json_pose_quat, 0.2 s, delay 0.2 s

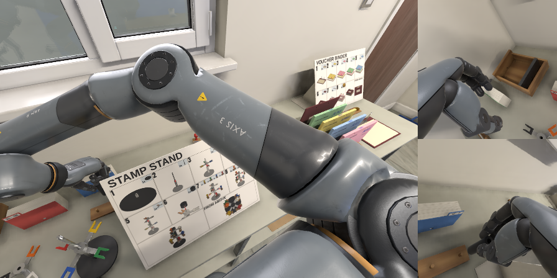R 517 119 157, 0 0 -100, 62 -79 0, 8, tips 17 33 123, 24 58 124, 6 59 125, -14 43 56. L 468 425 275, 0 -1 -100, -50 -86 0, 47, tips 17 -15 123, 26 -78 125, 6 -79 125, -13 -40 67. Base. Camera 120 -39 621, 61 -35 -72, -49 -87 0
{"right": {"position": [0.517, 0.119, 0.157], "rotation": [0.001, 0.945, 0.327, -0.001], "gripper": 0.008, "thumb": [0.017, 0.033, 0.123], "index": [0.024, 0.058, 0.124], "middle": [0.006, 0.059, 0.125], "ring": [-0.014, 0.043, 0.056]}, "left": {"position": [0.468, 0.425, 0.275], "rotation": [0.003, 0.965, -0.261, 0.002], "gripper": 0.047, "thumb": [0.017, -0.015, 0.123], "index": [0.026, -0.078, 0.125], "middle": [0.006, -0.079, 0.125], "ring": [-0.013, -0.040, 0.067]}, "base": [0.000, 0.000, 0.000]}

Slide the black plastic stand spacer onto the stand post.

{"right": {"position": [0.510, 0.134, 0.198], "rotation": [0.001, 0.932, 0.361, -0.001], "gripper": 0.000, "thumb": [0.019, 0.048, 0.119], "index": [0.024, 0.051, 0.122], "middle": [0.006, 0.051, 0.121], "ring": [-0.013, 0.042, 0.056]}, "left": {"index": [0.026, -0.079, 0.125]}}
